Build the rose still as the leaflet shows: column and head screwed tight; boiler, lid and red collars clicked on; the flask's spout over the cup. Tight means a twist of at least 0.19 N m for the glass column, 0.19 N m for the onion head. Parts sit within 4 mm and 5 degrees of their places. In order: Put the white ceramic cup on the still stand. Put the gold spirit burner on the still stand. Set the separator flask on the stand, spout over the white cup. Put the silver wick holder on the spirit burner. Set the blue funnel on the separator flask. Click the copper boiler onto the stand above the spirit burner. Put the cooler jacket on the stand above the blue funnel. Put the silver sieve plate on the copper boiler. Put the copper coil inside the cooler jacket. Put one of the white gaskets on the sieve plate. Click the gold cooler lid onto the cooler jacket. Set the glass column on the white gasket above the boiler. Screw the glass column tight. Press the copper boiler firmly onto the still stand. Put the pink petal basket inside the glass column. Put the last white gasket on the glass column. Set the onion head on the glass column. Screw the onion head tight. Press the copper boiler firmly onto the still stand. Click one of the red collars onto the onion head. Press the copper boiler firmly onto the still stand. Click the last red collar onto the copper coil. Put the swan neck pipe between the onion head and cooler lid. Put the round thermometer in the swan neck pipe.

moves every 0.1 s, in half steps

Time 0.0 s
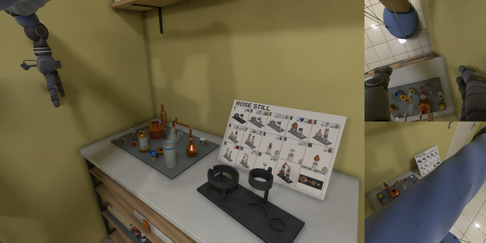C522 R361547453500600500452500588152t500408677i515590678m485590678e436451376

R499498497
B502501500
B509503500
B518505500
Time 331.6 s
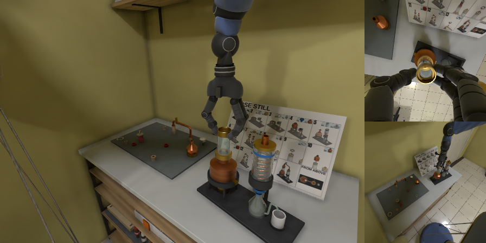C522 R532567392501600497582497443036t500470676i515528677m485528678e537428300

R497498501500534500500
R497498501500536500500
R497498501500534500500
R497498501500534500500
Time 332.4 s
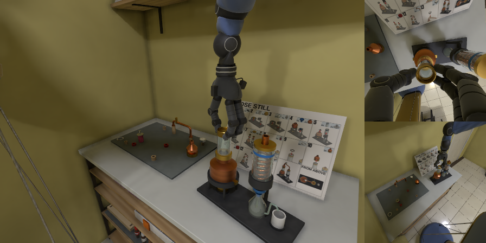C522 R533567393499600497543497410036t500470676i515528677m485528678e537431299

R497498501500534500500
R497496501501534498500
R498498499501534498500
R498498499500534500500
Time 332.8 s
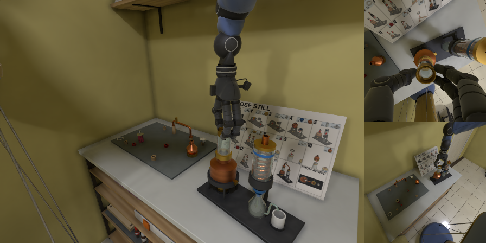C522 R533567393499600497519498402036t500470676i515528677m485528678e537432298

R497498501500536500500
R497498501500536500500
R498496499500534500500
R498498499500534500500
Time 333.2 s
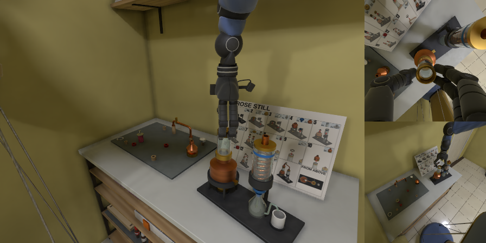C522 R533567393497600498493497400036t500470676i515528677m485528678e537434297

R497498501500534500500
R497498501500534500500
R498498499500532500500
R498496499500520500500
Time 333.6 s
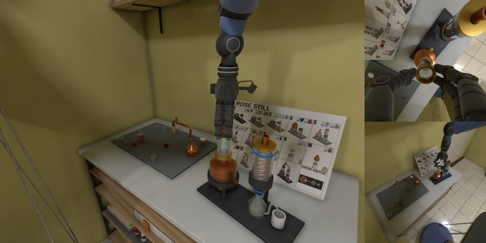C522 R533567393497600498470497405036t500470676i515528677m485528678e537435296

hold
R497498501
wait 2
R497498501501502498500
R497498501501514498500
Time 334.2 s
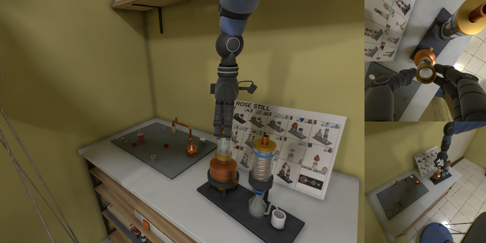C522 R533567393497600498467498406036t500470676i515528677m485528678e537435296

R498498499500524500500
R498498499500528500500
R498498499500530500500
R498498499500532500500
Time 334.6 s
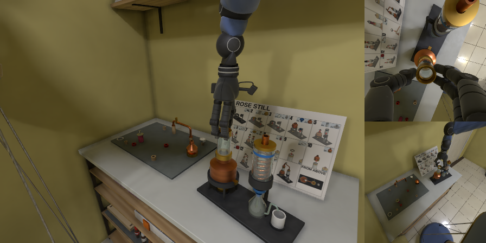C522 R533567393496600499448497415036t500470676i515528677m485528678e536436295

R498498499500530500500
R497498501500530500500
R497496501500530500500
R498496499500530500500
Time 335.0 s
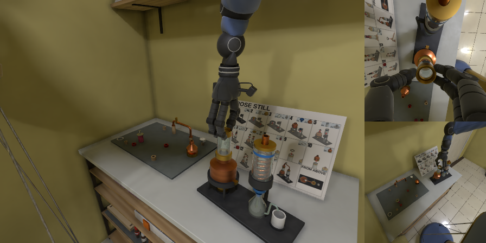C522 R534567392496600500430497428036t500470676i515528677m485528678e536437294

R498498499498530499500
R497498501498530499500
R496498500500530500500
R496498498501530498500
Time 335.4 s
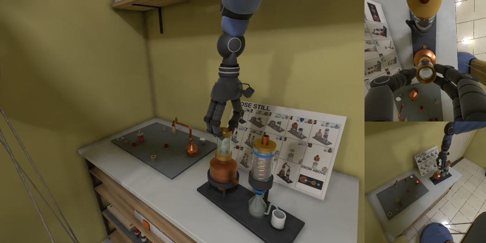C522 R534567392496600500416497446036t500470676i515528677m485528678e536438294

R498498499501528498500
R498498499500528500500
R498498499500530500500
R497498501500530500500
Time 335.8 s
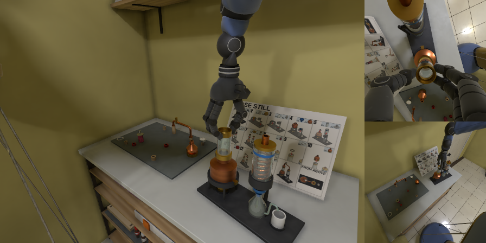C522 R534567392497600501406497465036t500470676i515528677m485528678e536439293

R497496501500530500500
R498498499500530500500
R498498499500530500500
R498498499500530500500
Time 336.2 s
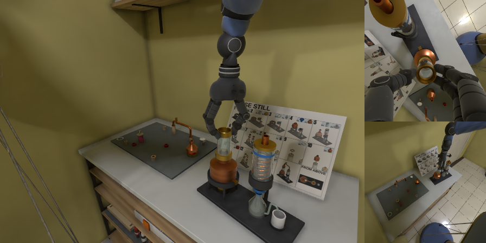C522 R534567392497600502401497487036t500470676i515528677m485528678e535440292

R498498499500530500500
R498496499500530500500
R498496499500530500500
R496498498500530500500
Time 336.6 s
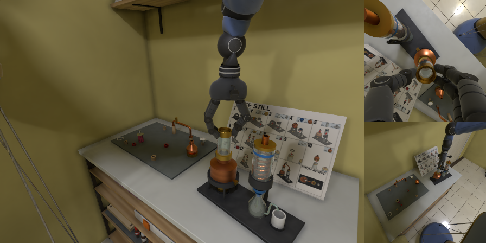C522 R534567392497600503401497509036t500470676i515528677m485528678e535440291

R496498500501530498500
R497498501501530498500
R498498499500530500500
R498496499500530500500
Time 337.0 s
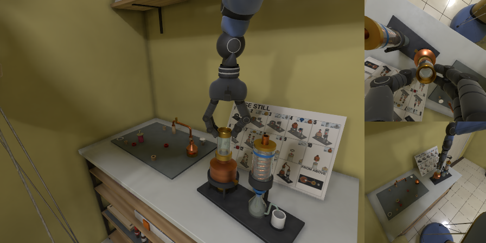C522 R534567392498600503405497531036t500470676i515528677m485528678e535441290

R497498501500530500500
R497498501500528500500
R496498498500528500500
R496498498500530500500
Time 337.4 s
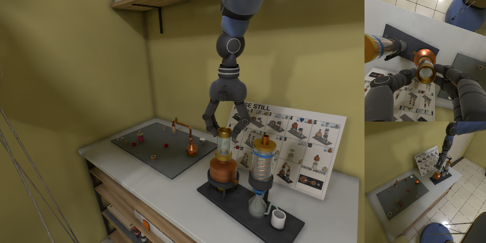C522 R534567391498600504414497551036t500470676i515528677m485528678e534442289

R497498501500530500500
R497498501498530499500
R498496499500530500500
R497498501500530500500
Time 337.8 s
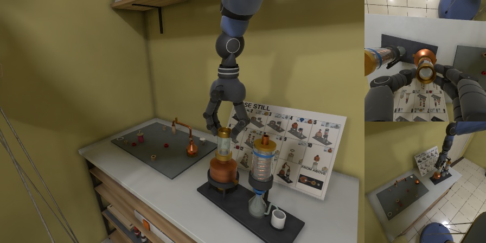C522 R534567391499600504428497569036t500470676i515528677m485528678e534443289

R496498498500530500500
R496498500500530500500
R497498501500530500500
R498496499500530500500
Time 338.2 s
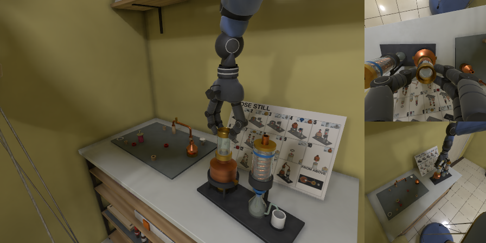C522 R533567391500600504445497583036t500470676i515528677m485528678e534444288

R498498499500530500500
R496498500500530500500
R496498500500530500500
R496498498500530500500
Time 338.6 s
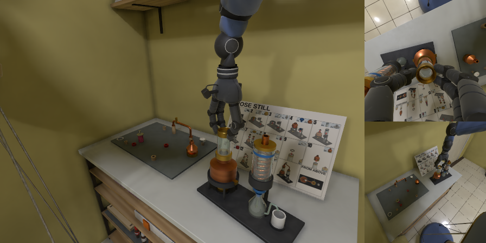C522 R533568391500600504465497594036t500470676i515528677m485528678e534444288

R496496498500530500500
R497498501498528499500
R497498501498530499500
R496498500501530498500
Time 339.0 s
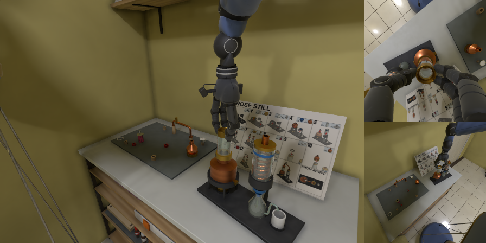C522 R533568391501600503486497599036t500470676i515528677m485528678e534445288

R496498498501530498500
R498496499500530500500
R497498501500530500500
R497498501500530500500
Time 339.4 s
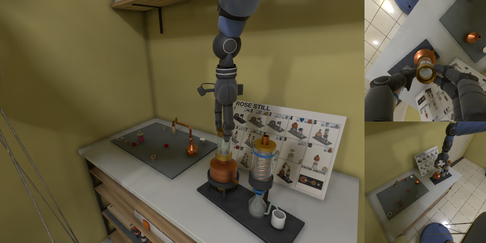C522 R533568391502600503508497600036t500470676i515528677m485528678e534446288

R496498500500530500500
R496498500500528500500
R496498498500530500500
R498496499500530500500
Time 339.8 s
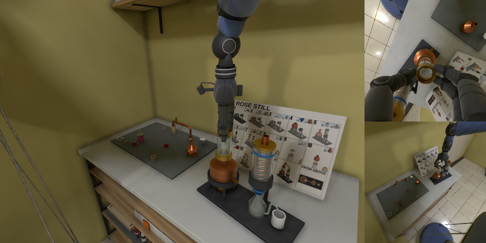C522 R533568391503600502530497595036t500470676i515528677m485528678e534447288

R497496501500530500500
R497498501500530500500
R496498500500530500500
R496498500500530500500
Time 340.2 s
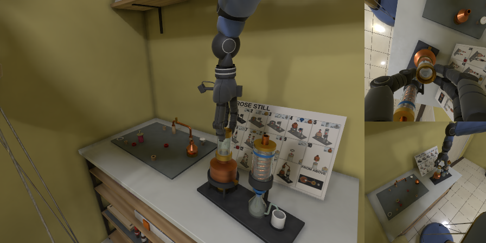C522 R533568391503600502551497586036t500470676i515528677m485528678e534448288

R496498500500530500500
R498498499500530500500
R498498499500530500500
R497496501499528497500
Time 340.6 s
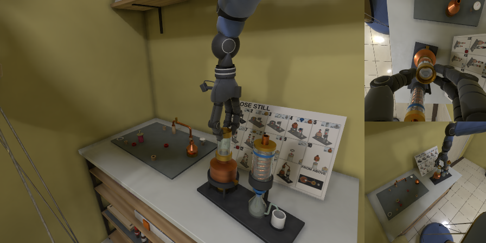C522 R533568391503600501568497573036t500470676i515528677m485528678e534448289

R496498500499530497500
R496498500500530500500
R498496499500530500500
R498498499500530500500
